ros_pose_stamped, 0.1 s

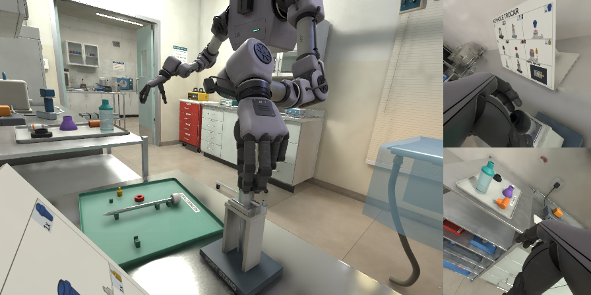R 344 -389 240, 0 0 -100, 100 0 0, 96, tips 15 -12 123, 26 105 124, 5 106 125, -16 106 122, -40 102 103. L 487 515 182, 0 -1 -100, -44 -90 1, 48, tips 15 -15 125, 23 -78 125, 5 -78 125, -11 -40 66, -27 -37 60. Base. Camera 735 779 327, -57 -78 -26, -82 57 7
right_pose: {position: {x: 0.3438, y: -0.3886, z: 0.2398}, orientation: {x: 0.707, y: 0.707, z: -0.001, w: 0.001}}
right_gripper: {position: 0.0960}
right_thumb: {thumb_x: 0.0150, thumb_y: -0.0120, thumb_z: 0.1231}
right_index: {index_x: 0.0259, index_y: 0.1054, index_z: 0.1244}
right_middle: {middle_x: 0.0050, middle_y: 0.1062, middle_z: 0.1253}
right_ring: {ring_x: -0.0161, ring_y: 0.1062, ring_z: 0.1217}
right_little: {little_x: -0.0397, little_y: 0.1020, little_z: 0.1032}
left_pose: {position: {x: 0.4872, y: 0.5151, z: 0.1820}, orientation: {x: 0.975, y: -0.223, z: 0.004, w: 0.006}}
left_gripper: {position: 0.0476}
left_thumb: {thumb_x: 0.0150, thumb_y: -0.0154, thumb_z: 0.1245}
left_index: {index_x: 0.0233, index_y: -0.0779, index_z: 0.1251}
left_middle: {middle_x: 0.0050, middle_y: -0.0780, middle_z: 0.1254}
left_ring: {ring_x: -0.0113, ring_y: -0.0403, ring_z: 0.0662}
left_little: {little_x: -0.0270, little_y: -0.0374, little_z: 0.0595}
base: {forward: 0.0000, left: 0.0000, turn_left: 0.000}

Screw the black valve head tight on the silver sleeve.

right_pose: {position: {x: 0.3440, y: -0.3884, z: 0.2398}, orientation: {x: 0.707, y: 0.707, z: 0.000, w: 0.000}}
left_pose: {position: {x: 0.4885, y: 0.5151, z: 0.1820}, orientation: {x: 1.000, y: 0.015, z: -0.002, w: -0.001}}
left_gripper: {position: 0.0477}
left_thumb: {thumb_x: 0.0146, thumb_y: -0.0150, thumb_z: 0.1239}
left_index: {index_x: 0.0232, index_y: -0.0785, index_z: 0.1250}
left_ring: {ring_x: -0.0115, ring_y: -0.0402, ring_z: 0.0663}
left_little: {little_x: -0.0272, little_y: -0.0373, little_z: 0.0596}
